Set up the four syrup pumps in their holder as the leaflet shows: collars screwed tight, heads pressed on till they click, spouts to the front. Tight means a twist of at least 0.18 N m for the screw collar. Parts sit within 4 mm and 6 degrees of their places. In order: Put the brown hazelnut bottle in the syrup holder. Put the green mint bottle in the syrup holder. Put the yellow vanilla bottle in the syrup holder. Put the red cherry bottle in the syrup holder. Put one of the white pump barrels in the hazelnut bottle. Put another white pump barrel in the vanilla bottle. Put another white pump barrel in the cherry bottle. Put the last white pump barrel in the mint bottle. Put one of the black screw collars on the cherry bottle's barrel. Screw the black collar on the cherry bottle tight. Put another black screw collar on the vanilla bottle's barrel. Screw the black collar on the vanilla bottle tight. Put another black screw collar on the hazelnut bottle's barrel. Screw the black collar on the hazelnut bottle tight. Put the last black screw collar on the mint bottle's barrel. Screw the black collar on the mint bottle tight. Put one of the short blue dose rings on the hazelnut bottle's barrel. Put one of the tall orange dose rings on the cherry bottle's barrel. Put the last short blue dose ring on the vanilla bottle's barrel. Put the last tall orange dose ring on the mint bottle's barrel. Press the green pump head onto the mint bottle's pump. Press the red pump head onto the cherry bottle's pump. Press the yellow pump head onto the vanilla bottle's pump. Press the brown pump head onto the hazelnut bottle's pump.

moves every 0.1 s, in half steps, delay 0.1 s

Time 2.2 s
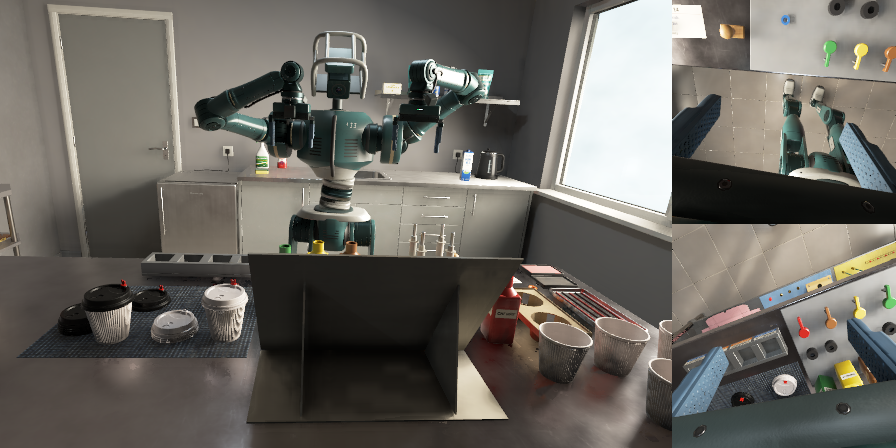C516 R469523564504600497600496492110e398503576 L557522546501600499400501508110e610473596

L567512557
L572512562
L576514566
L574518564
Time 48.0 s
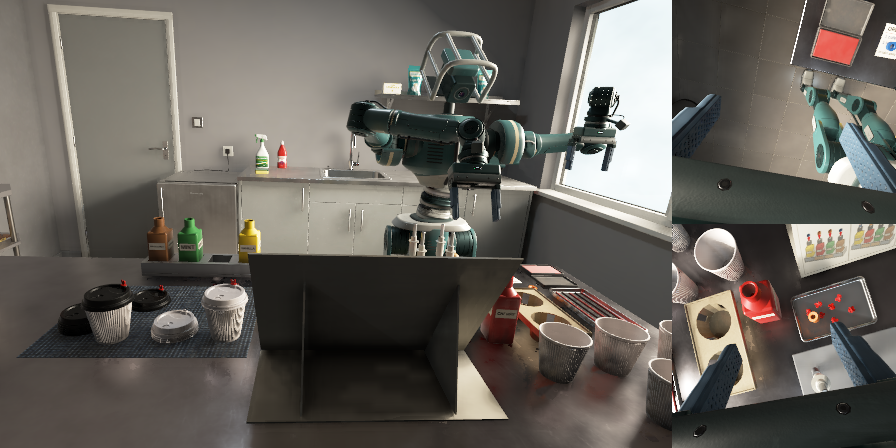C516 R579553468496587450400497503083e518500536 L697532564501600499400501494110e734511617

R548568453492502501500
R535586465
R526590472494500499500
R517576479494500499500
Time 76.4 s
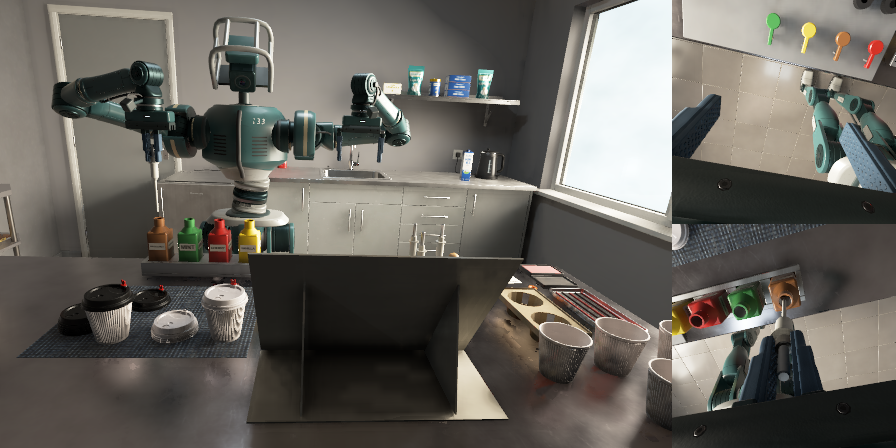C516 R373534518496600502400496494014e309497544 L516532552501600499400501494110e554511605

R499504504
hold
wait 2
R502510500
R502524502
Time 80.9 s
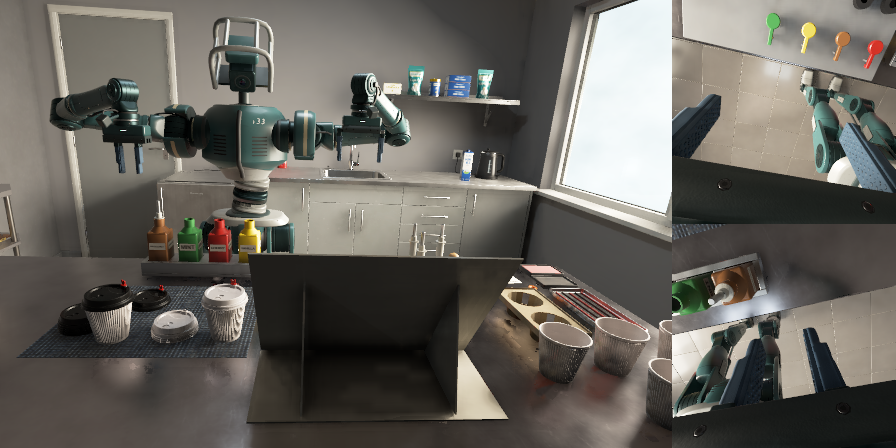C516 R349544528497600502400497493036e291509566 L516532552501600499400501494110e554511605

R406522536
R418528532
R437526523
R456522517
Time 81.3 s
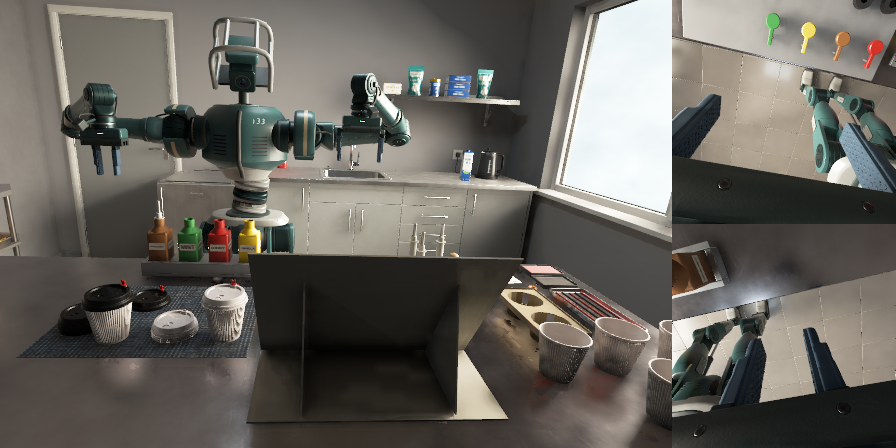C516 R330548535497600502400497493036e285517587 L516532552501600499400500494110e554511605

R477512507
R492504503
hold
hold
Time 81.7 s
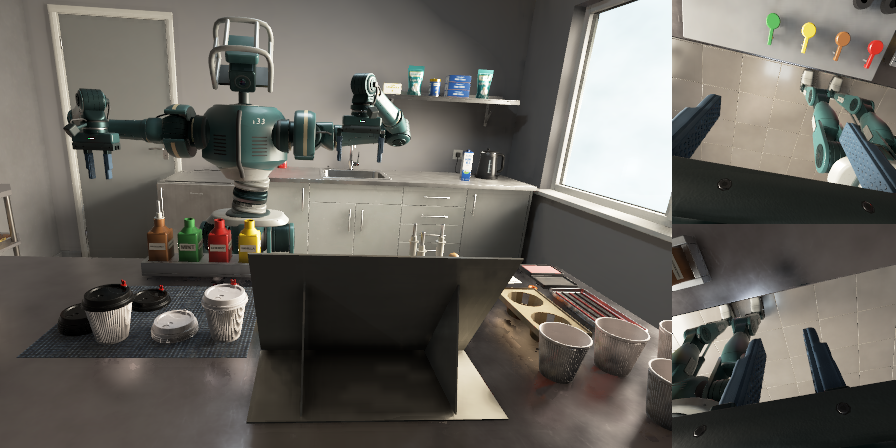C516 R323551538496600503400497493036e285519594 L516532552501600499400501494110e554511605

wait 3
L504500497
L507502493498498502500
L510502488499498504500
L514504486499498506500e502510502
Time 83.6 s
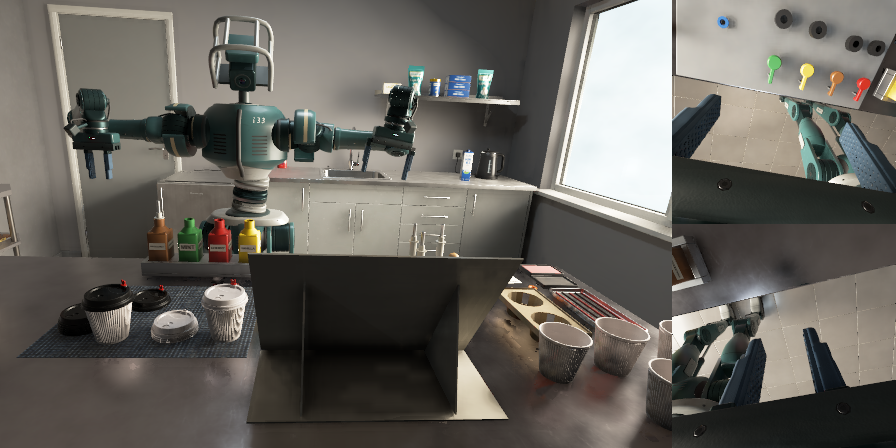C516 R324551538496600502400496493036e285519594 L533539535485599495402484491110e554519599

L539522464500502498500e500502476
L539520466501502496500e500496476
L538518468501502494500e499494476
L538516472501502492500e499492478
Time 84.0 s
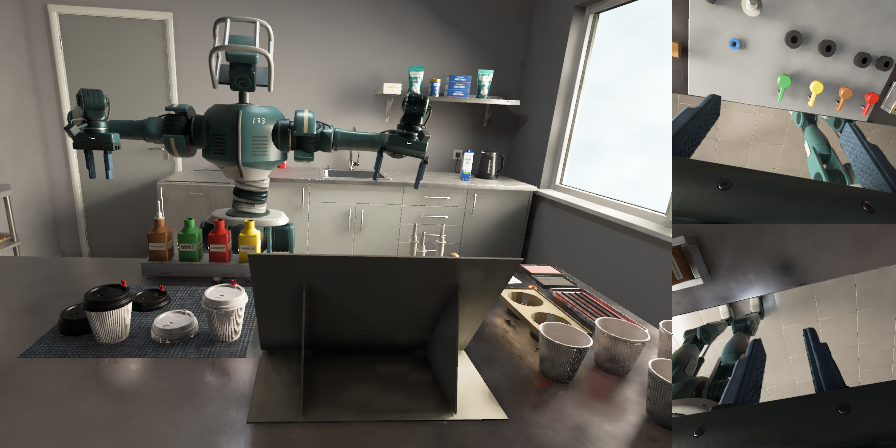C516 R324551538496600503400496493036e285520594 L542545527485599495402484492110e554520594

L541514476501502492500e499490480
L539510478503500492500e497486480
L540504482503500490500e495482482
L538502484503500490500e494482487
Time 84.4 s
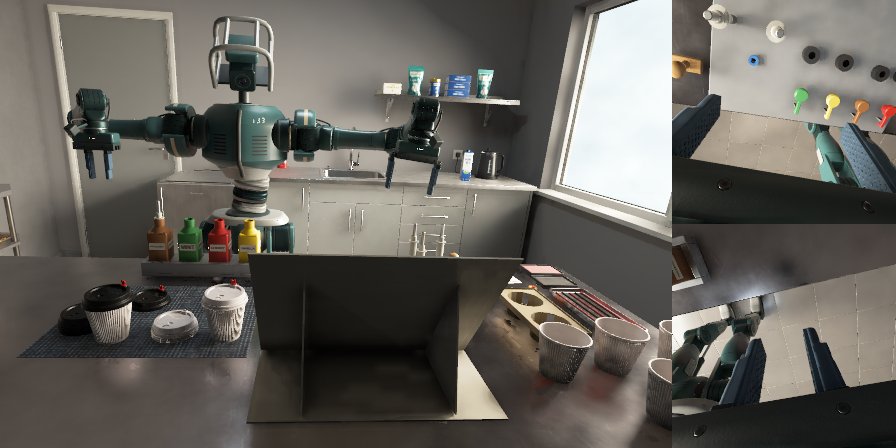C516 R324551538496600503400496493036e285519594 L550547521490599497401489493110e553518589

L535500489501500490500e497486490
L531498491501500492500e497490492
L528498496503502492500e497490492
L524498497503500493500e497490492
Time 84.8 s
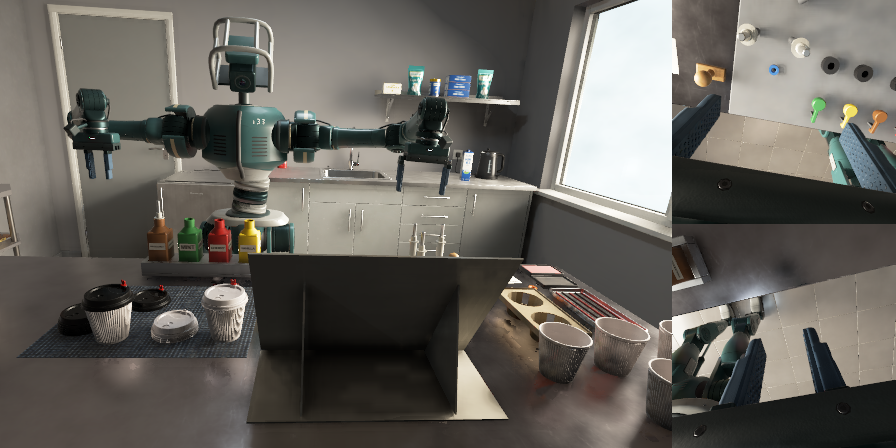C516 R324551538496600503400496493036e285520594 L558547519496600498400496493110e552515586

L518498497501500494500e499494494
L512498498e499498496
Le500496498
L502500500
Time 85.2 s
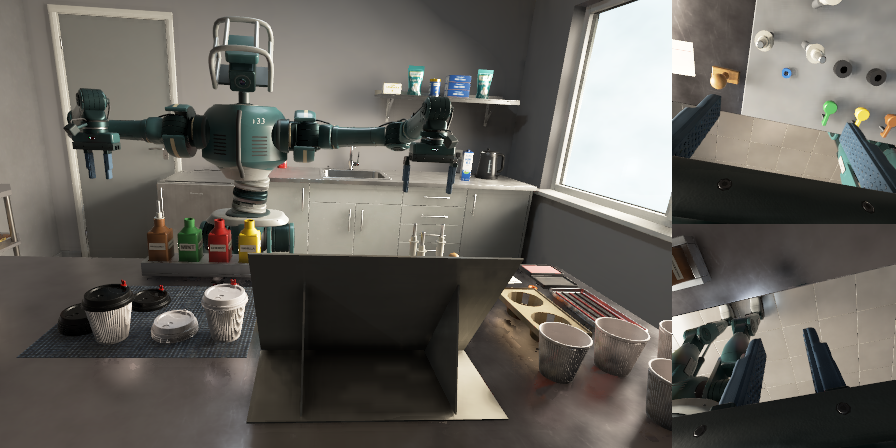C516 R324551538496600503400496493036e285520594 L562547518500600499400500494110e552513585

hold
hold
L511514490500500500460
L523528478500500500460
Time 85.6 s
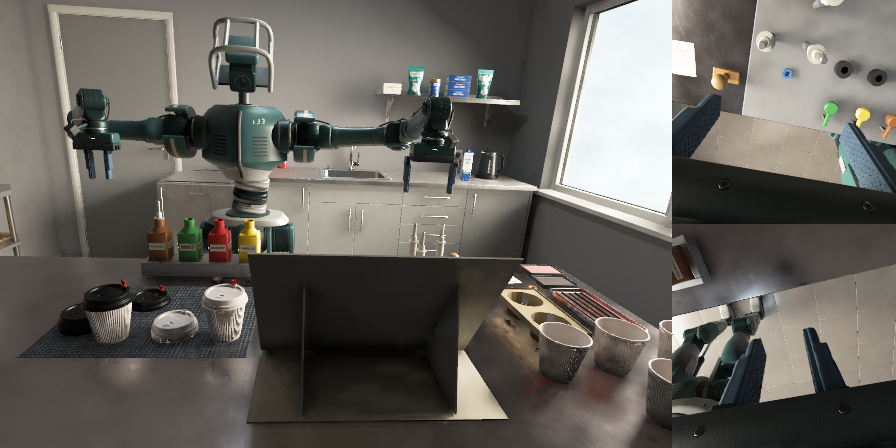C516 R324551538496600503400496493036e285520594 L562547518500600499400500494110e552513585

L535544465500500500460
L542552455500500498460
L539550460500500498460
L530538471500500498462
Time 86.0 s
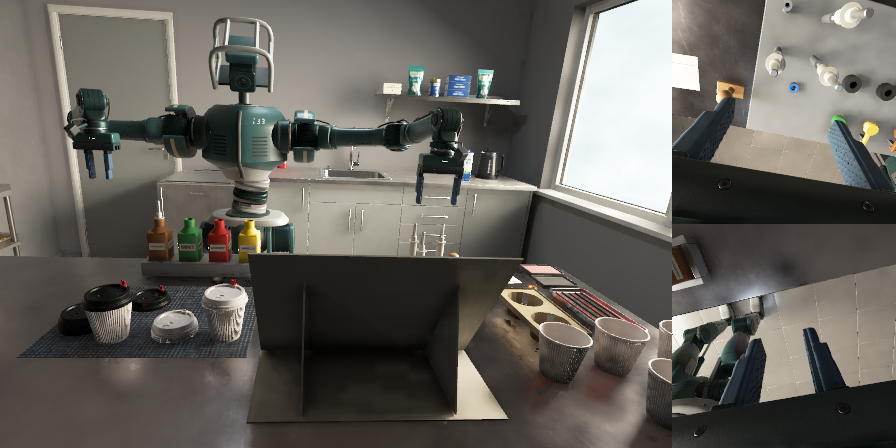C516 R324551538496600503400496493036e285520594 L568555512500600499400500494082e550514579

L516520486
hold
hold
hold
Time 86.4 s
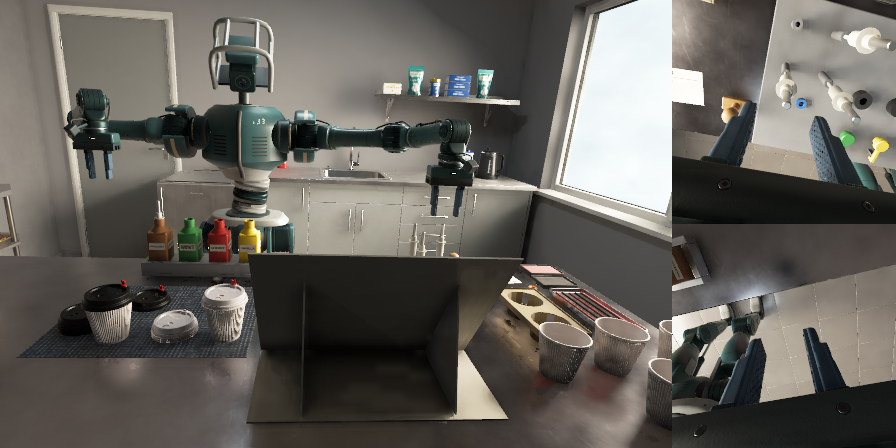C516 R324551538496600503400496493036e285520594 L572560508501600499400501494046e548515574

L500512498
L499526496
L497544496
L498556498500498502500
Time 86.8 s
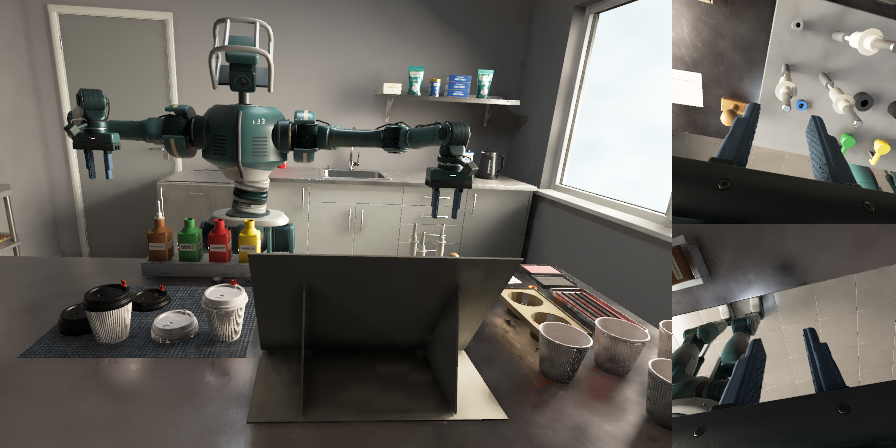C516 R324551538496600503400496493036e285520594 L572563507501600499400501494044e548516574

L498560500
L498554500
L498538498
L500522500
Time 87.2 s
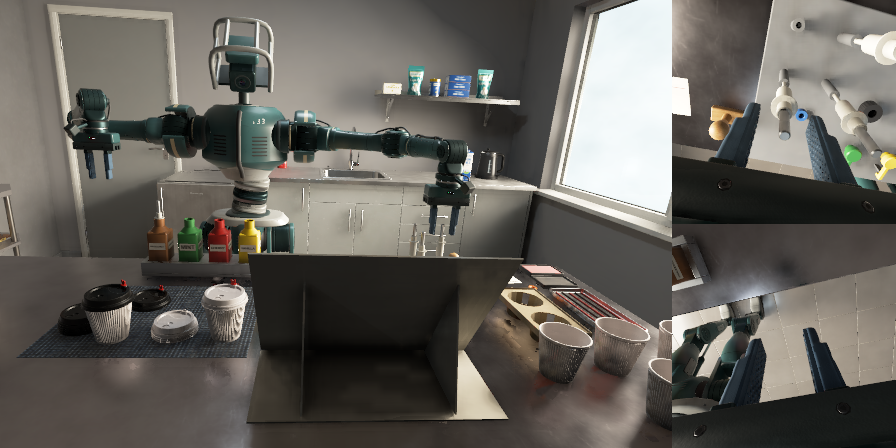C516 R324551538496600503400496493036e285520594 L572574507500600499400500493044e548519574

L500510498
hold
L500500500
L500498502500500500460
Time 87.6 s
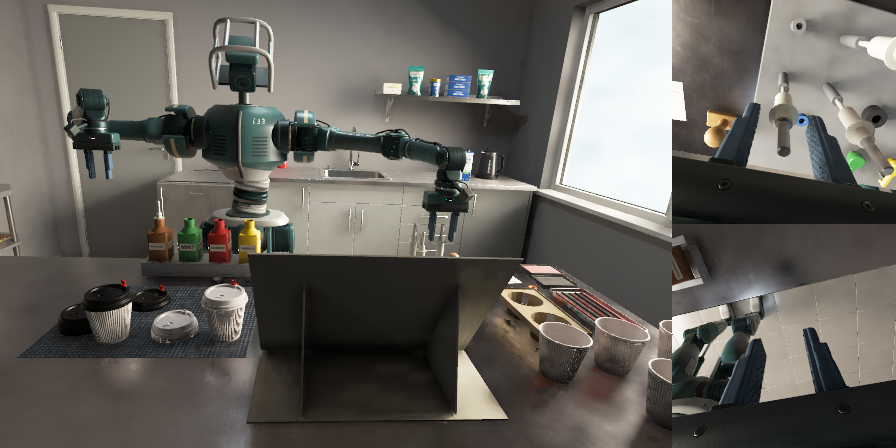C516 R324551538496600503400496493036e285520594 L572577507500600499400500493044e548520574

L500498500500500500460
L500500500500500500460
L500500500500500500465
hold
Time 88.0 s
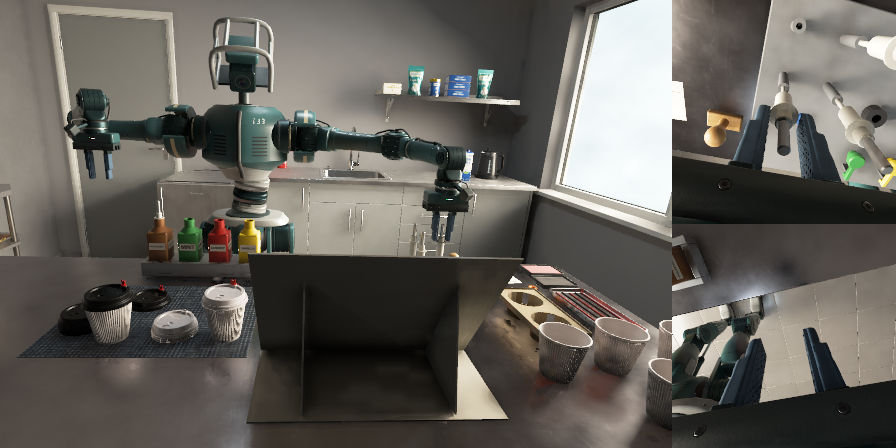C516 R324551538496600503400496493036e285520594 L572577507500600499400500493022e548520574

L500500500
hold
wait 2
L500492500
L500482500
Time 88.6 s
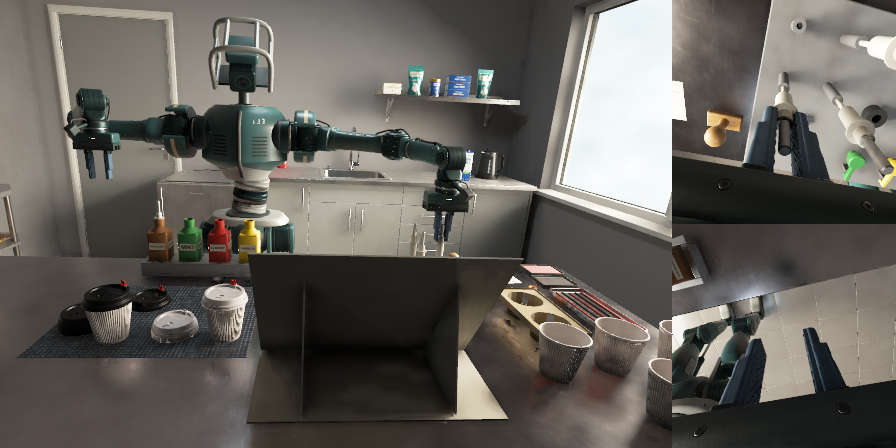C516 R324551538496600503400496493036e285520594 L572577507500600499400500493014e548520574

L500466500
L500452500e498476500
L500438500e499476496
L500434500e497476494
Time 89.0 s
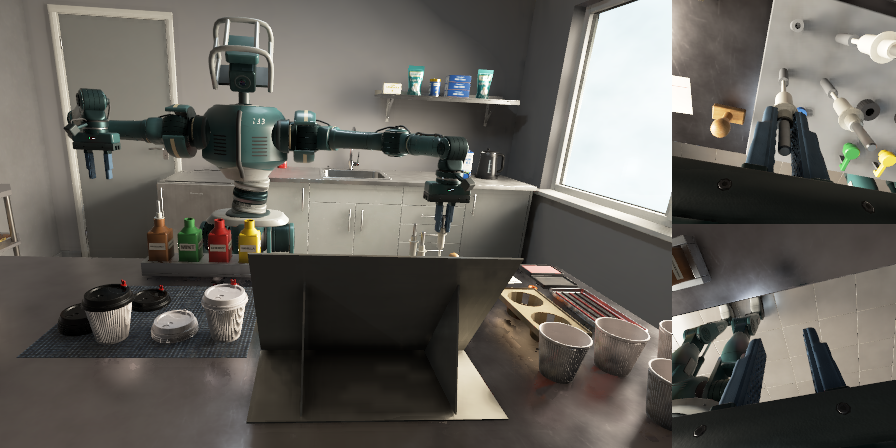C516 R324551538496600503400496493036e285520594 L572569507500600499400500493014e548518574

L500446500e497482492
L500460500e497488496
L500478500
hold
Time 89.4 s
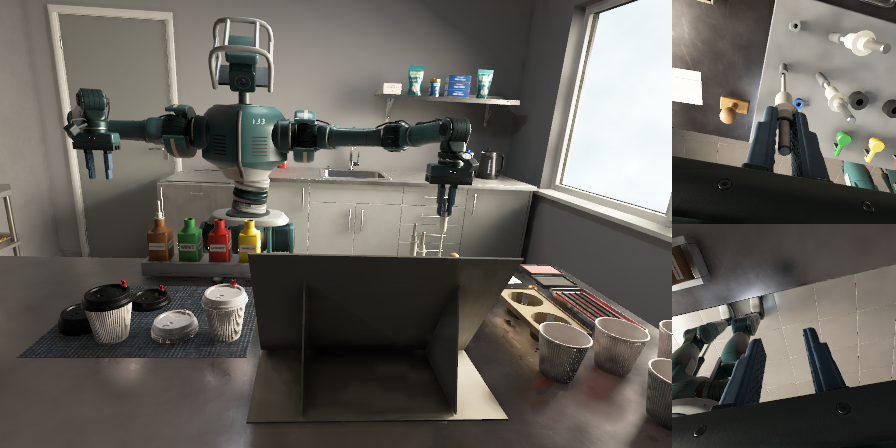C516 R324550538496600503400496493036e285520594 L572559507500600499400500493014e548514573

hold
L500500500
L498498502
L487490510
L473480520
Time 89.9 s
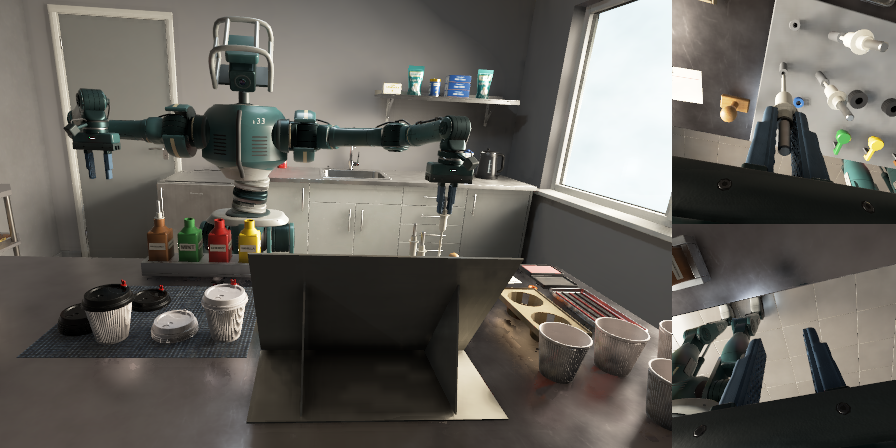C516 R324551538496600503400496493036e285520594 L572558507500600499400500493014e548514573

L452464533
L436452546
L425444553
L420442558
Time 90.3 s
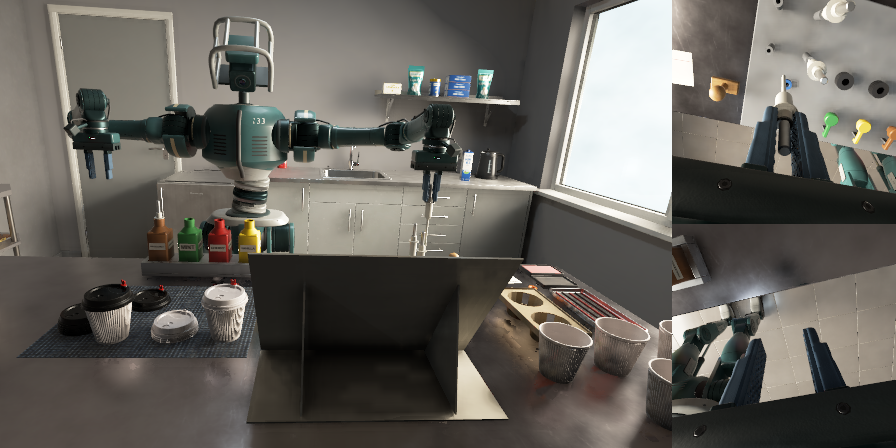C516 R324551538496600503400496493036e285520594 L561550515501600499400501493014e551513582

L418442561
L416444559
L411450553
L408460546e500490514
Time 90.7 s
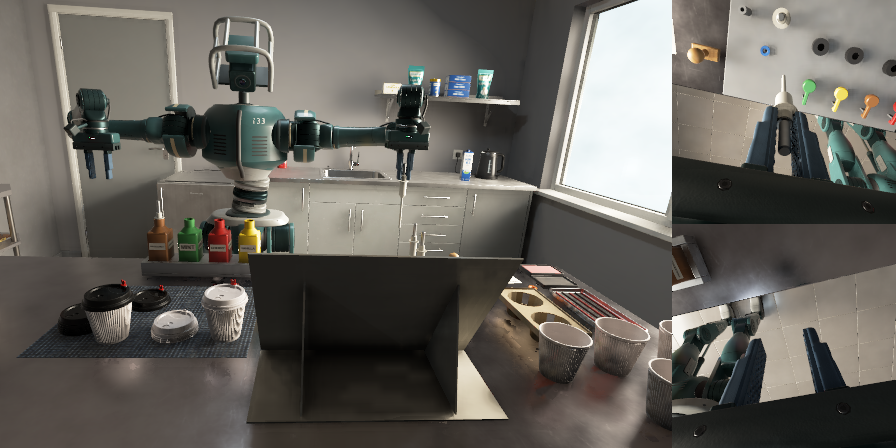C516 R324551538496600503400496493036e285520594 L544539527501600498400501493014e553513591

L400474535e498484502
L391486526
L386496521
L384500519
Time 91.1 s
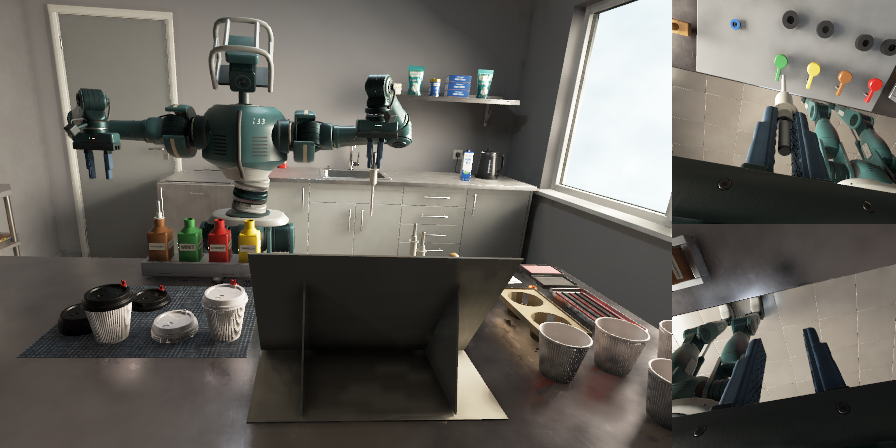C516 R324551538496600503400496493036e285520594 L522534534501600499400501493014e553511592

L383500517
L383500515
L383500515e477464443
L383498515
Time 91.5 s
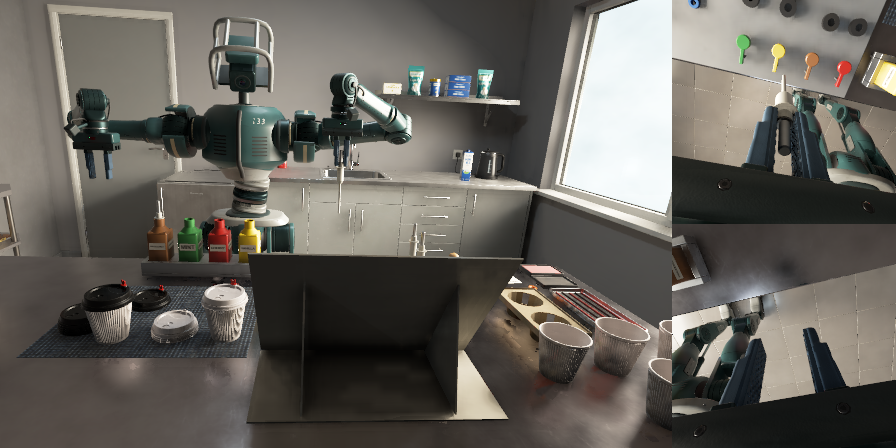C516 R324551538496600503400496493036e285520594 L499534537501600499400501493014e551508583

L383498513
L382500507500502502500
L384502495
L386504482
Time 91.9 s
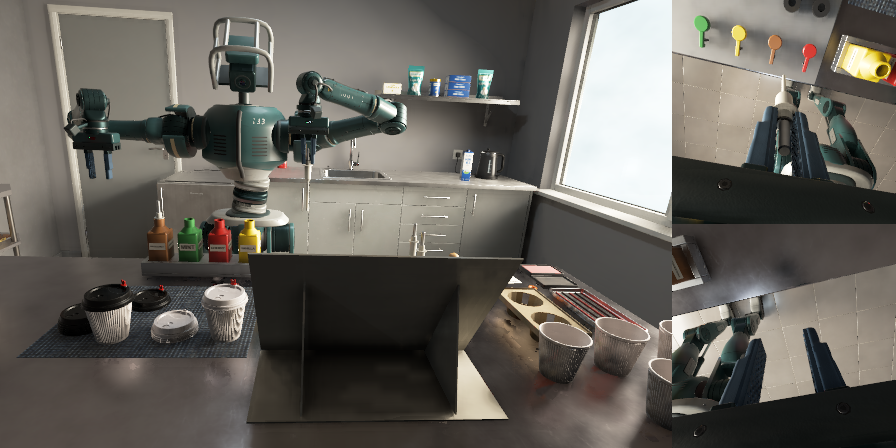C516 R324551538496600503400496493036e285520594 L475534540501600499400501494014e544499569

L388506468e421462415
L391508457e413466420
L396506453
L405508455
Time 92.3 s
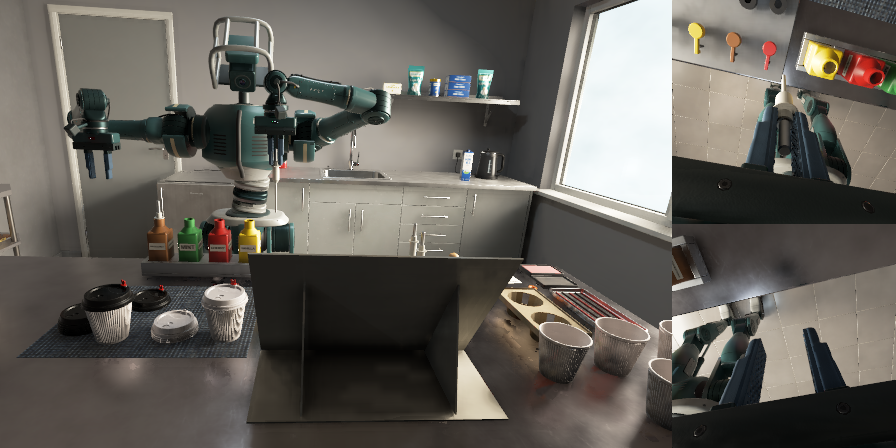C516 R324551538496600503400496493036e285520594 L453535533501600499400501494014e528492551

L424506465
L444504476
L470502486
L489500494
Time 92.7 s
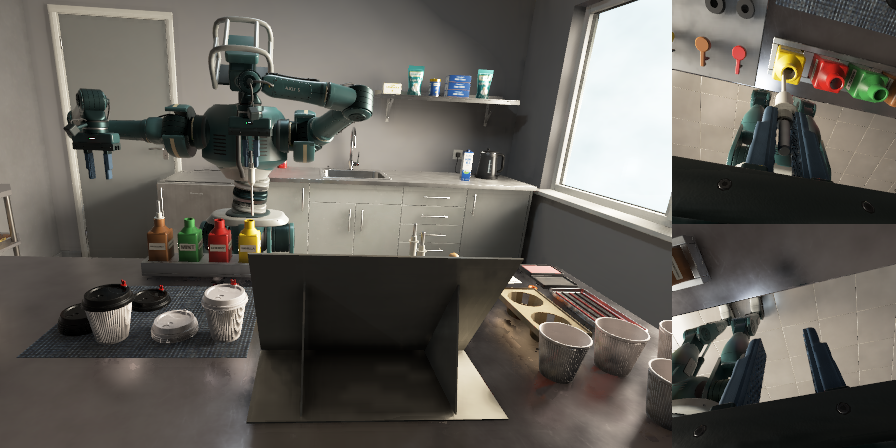C516 R324551538496600503400496493036e285520594 L439536526501600499400501494014e514490541

hold
hold
L498512500
L498526498
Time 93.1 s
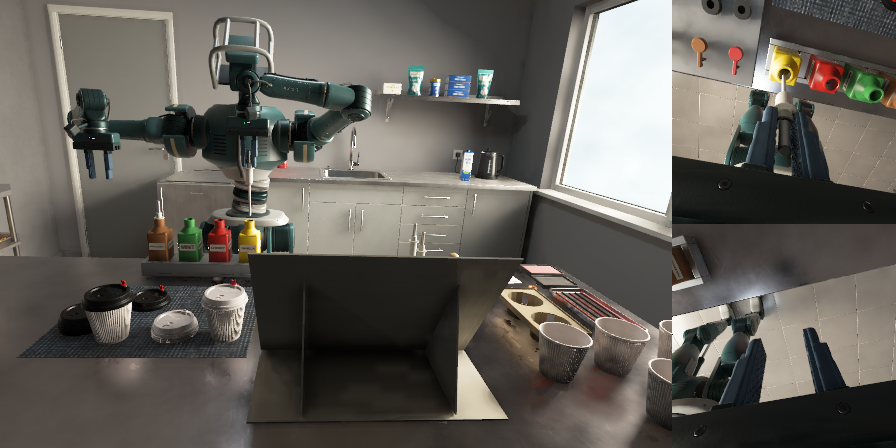C516 R324551538496600503400496493036e285520594 L439536526500600499400500494014e513490541

L498548498
L500566500
L500580500e505532491
L500582500e503532492
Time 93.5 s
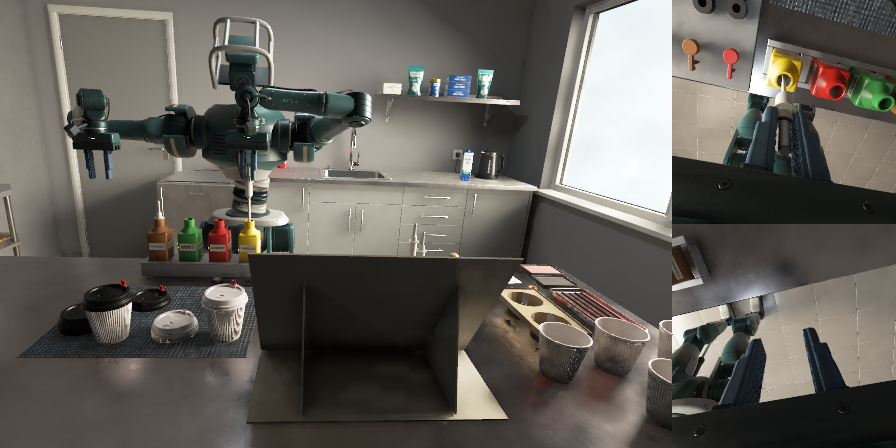C516 R324551538496600503400496493036e285520594 L438545526501600499400501494014e513494539

L498572500e503530492
L498558500e501526492
L500544500
L500538500
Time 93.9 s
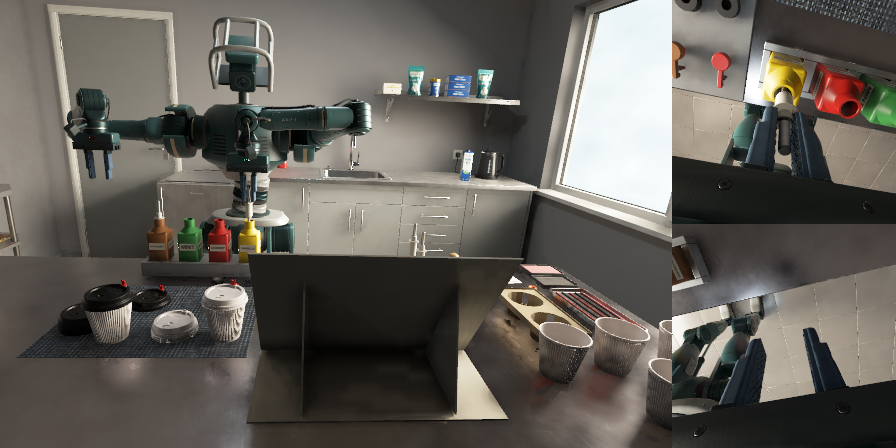C516 R324551538496600503400496493036e285520594 L438560526500600499400500494014e513500537

L500538500
L500538500
L500536500
L500530500
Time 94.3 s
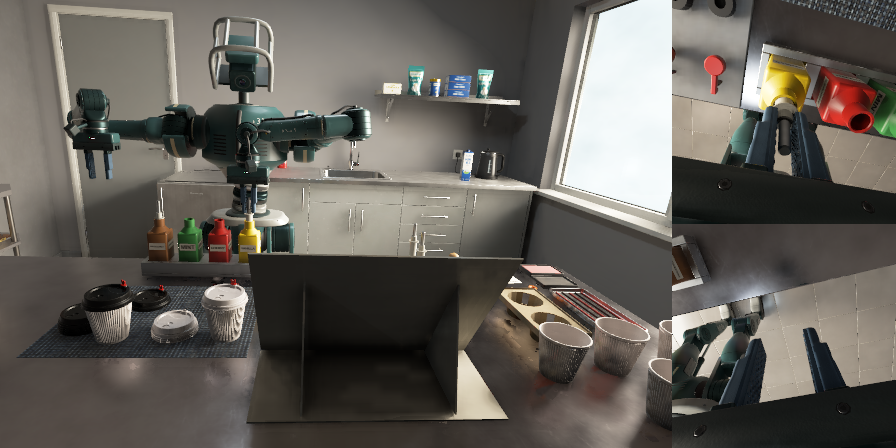C516 R324551538496600503400496493036e285520594 L438569526501600499400501494014e513505536

L500524500
L500514500
L500506500
hold
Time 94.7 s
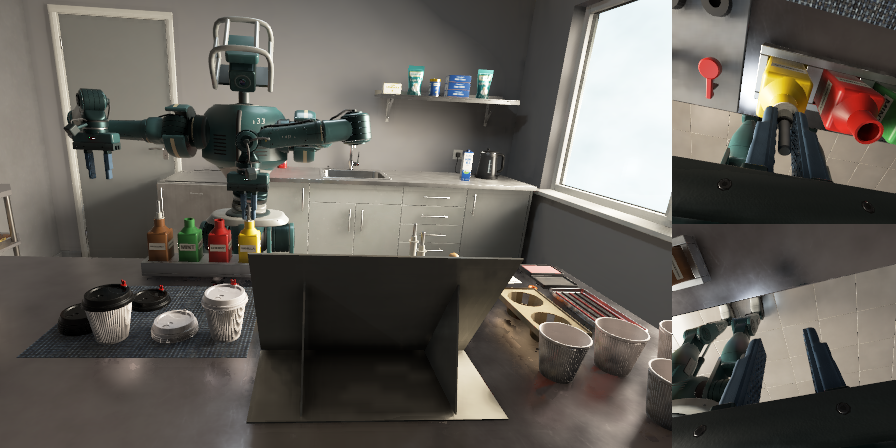C516 R324551538496600503400496493036e285520594 L438573526501600499400500494014e513507535

hold
L500502500502500500522
hold
hold
hold
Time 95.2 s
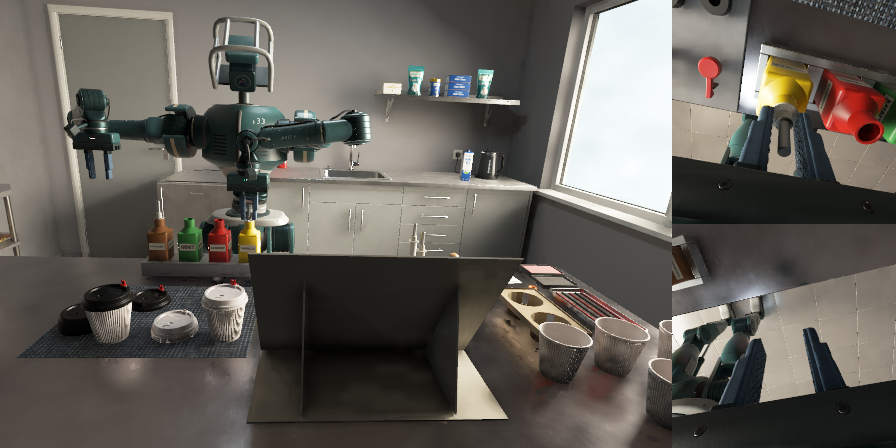C516 R324551538496600503400496493036e285520594 L438574526501600500400501494021e513507535

L500500500
hold
L500494498
L500482500
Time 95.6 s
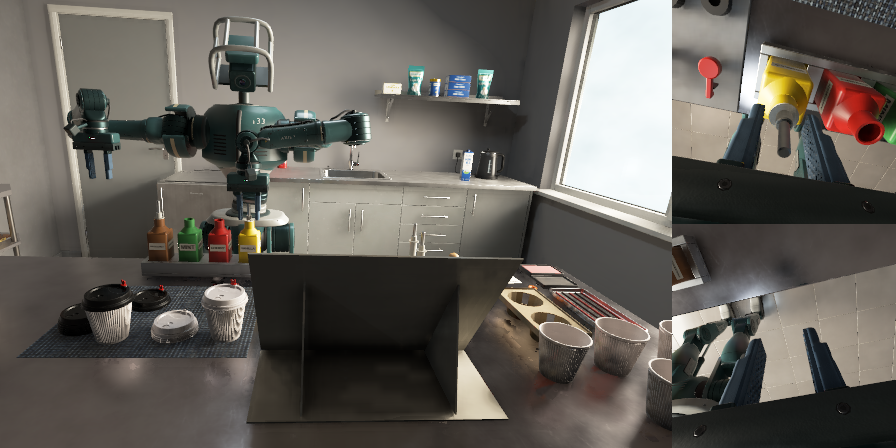C516 R324551538496600503400496493036e285520594 L438574526501600500400501494036e513507535

L500462500
L502440498
L506422497500500500508e504456514
L510412499
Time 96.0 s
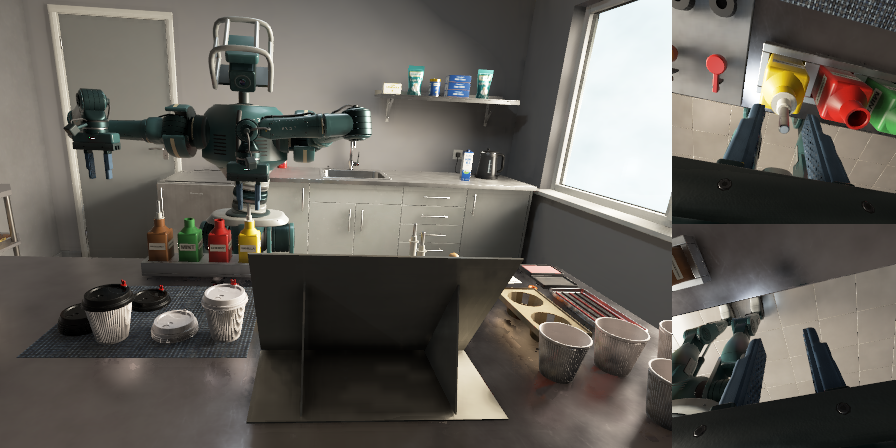C516 R324551538496600503400496493036e285520594 L438564526500600500400500494036e513504536

L524418497
L546434493
L571458490
R500500500 L593480484
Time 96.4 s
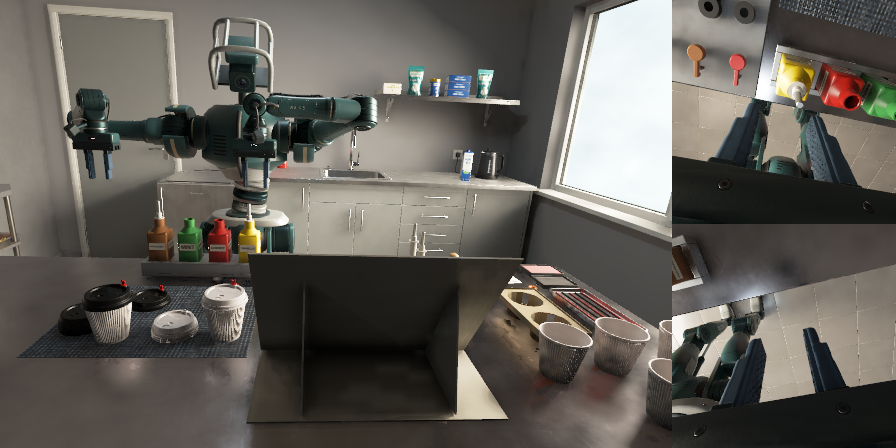C516 R324551538496600503400496493036e285520594 L445549525500600500400500494044e517497541

L606494480
L612500480e569516561
L613500482
L613498482
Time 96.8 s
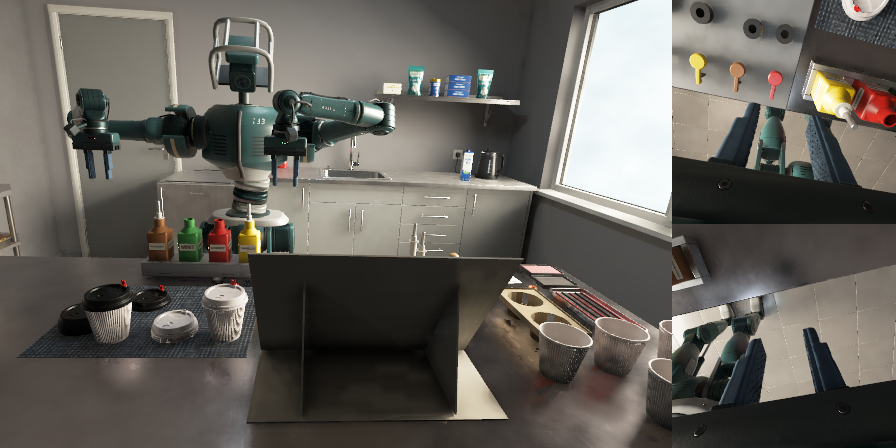C516 R324551538496600503400496493036e285520594 L467547521500600500400500494044e532500552

L612500480
L614500477
L614502477
L612502480
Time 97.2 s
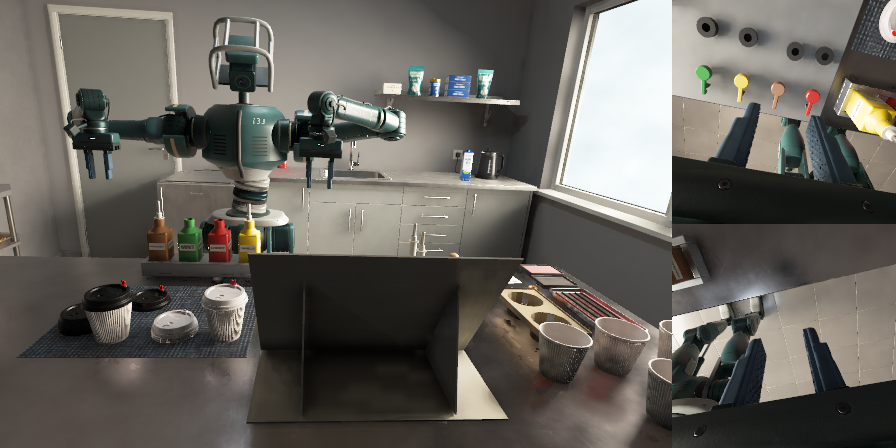C516 R323551538496600503400496493036e285520594 L491547517500600500400500494044e542504565

L612502480e522510543
L610502480e518506538
L610508480
L610520480
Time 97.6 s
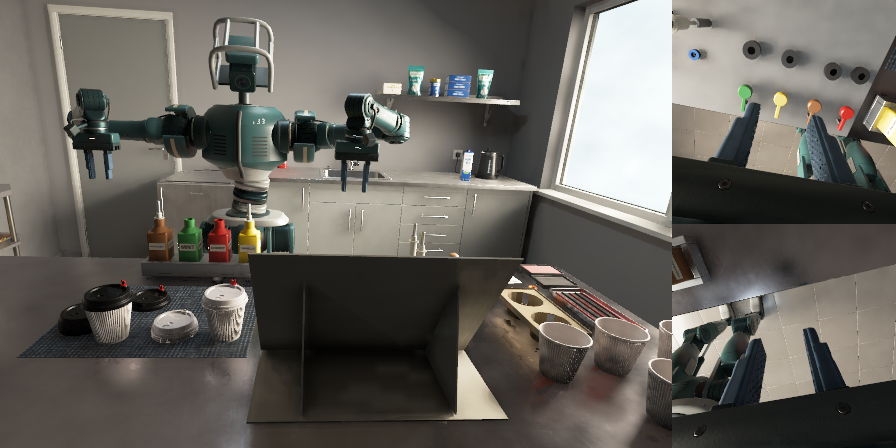C516 R323551538496600503400496493036e285520594 L514548513500600500400500494044e547507574

L610530480
L606536480498500498500
L602536481
L596536482
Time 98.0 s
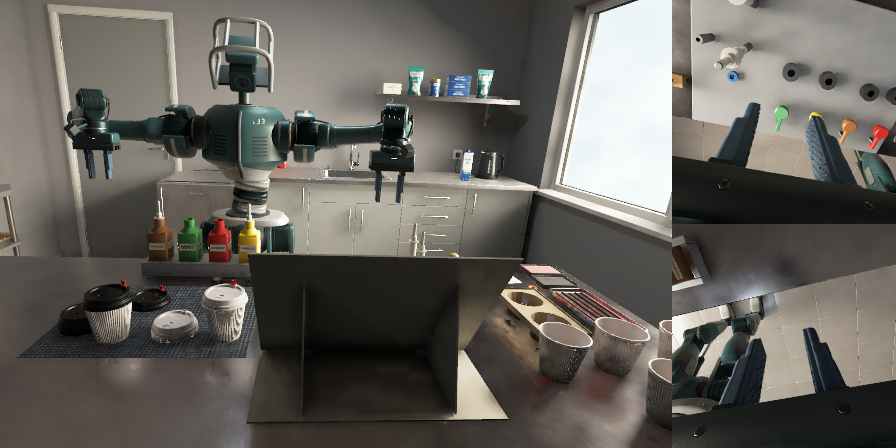C516 R324551538496600503400496493036e285520594 L537554509500600500400500494044e549511577

L581530484
L559524487e497498492
L535514491
L516504496
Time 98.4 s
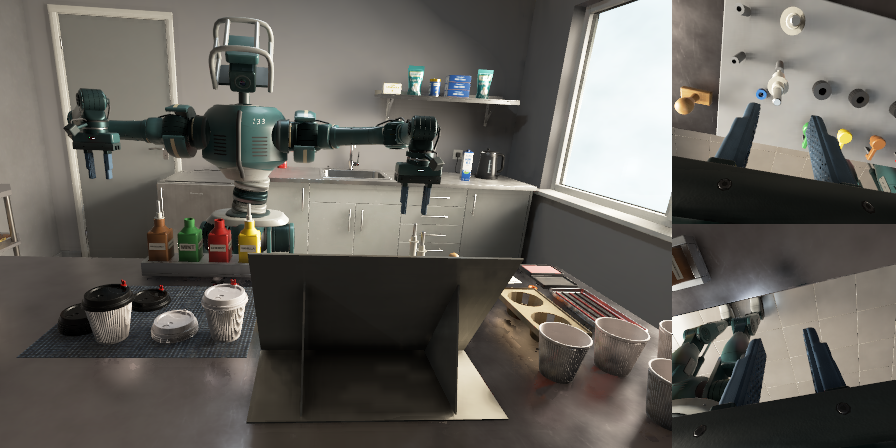C516 R324551538496600503400496493036e285520594 L552560506500600500400500494044e549512577

hold
hold
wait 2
L500512500
L498526500
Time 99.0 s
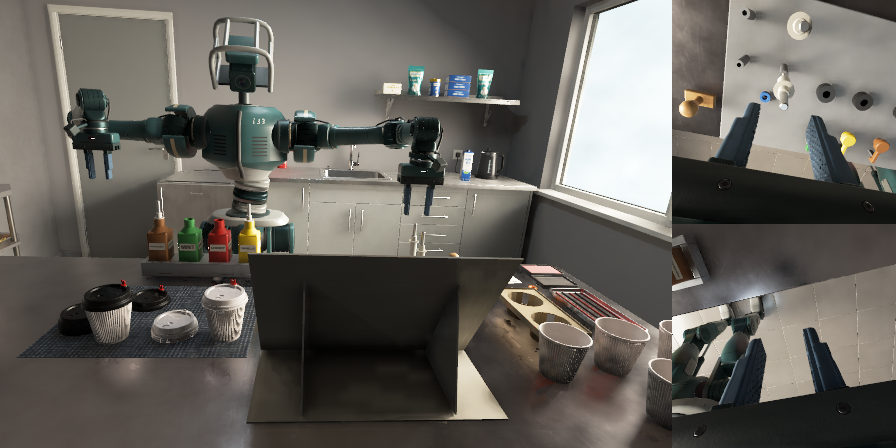C516 R324551538496600503400496493036e285520594 L553560506501600499400501494044e549512576

L498546500
L500558500
L502560500500498500500
L500554500
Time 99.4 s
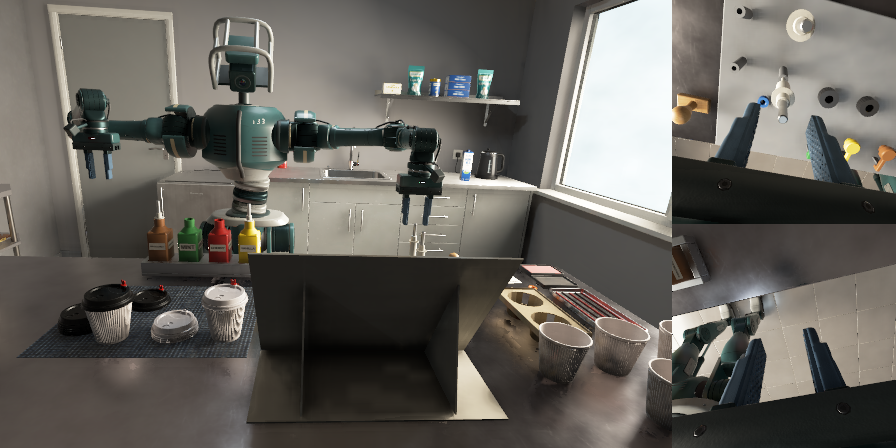C516 R323551538496600503400496493036e285520594 L553567506501600499400501494044e549514577

L500538500
L500524500
hold
L500504500
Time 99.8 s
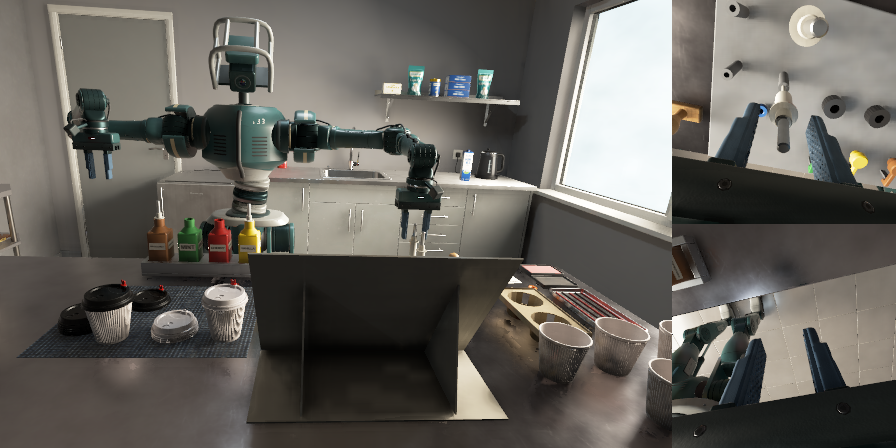C516 R324551538496600503400496493036e285520594 L553577506501600499400501493044e549516576

hold
L500500500500500500460
L500500500500500500460
L500500500500500500460
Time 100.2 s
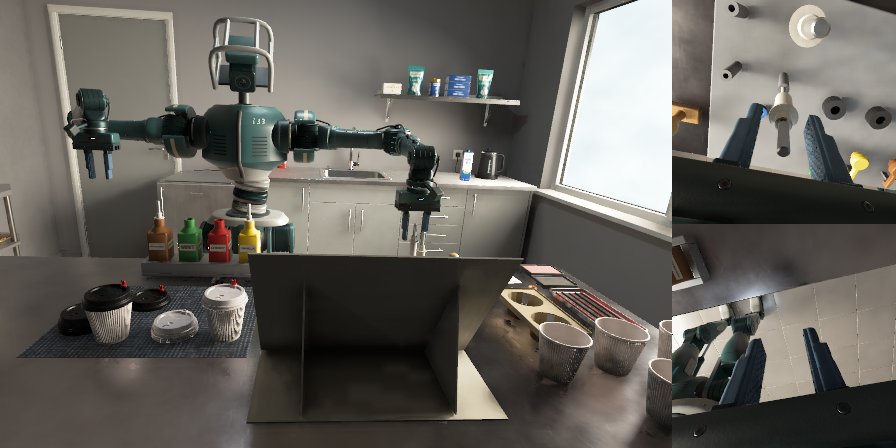C516 R323551538496600503400496493036e285520594 L553577506501600499400501493040e549517576

hold
hold
hold
hold
